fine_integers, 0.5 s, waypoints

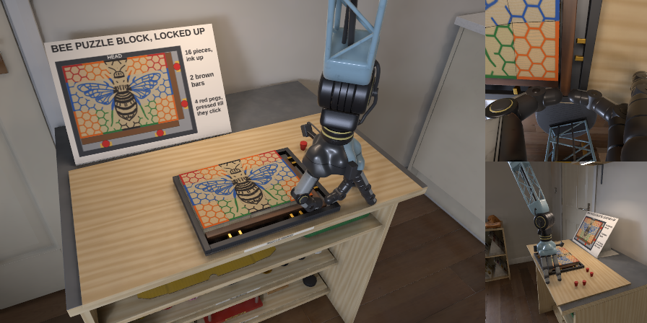R 563 -152 28, 0 -1 -100, -32 -95 1, 8, tips 0 -18 158, 30 108 170, 0 13 160, -30 105 172. Camera 263 371 591, 58 -54 -62, -68 -74 1
56343,-15164,2788,30891,-5132,7,758,0,-1760,15837,3034,10789,17034,0,1328,16013,-3034,10502,17226

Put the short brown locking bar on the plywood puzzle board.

56307,-15241,5225,30887,-5133,6,0,0,-270,14907,3034,10810,17024,0,-964,14516,-3034,10794,16966
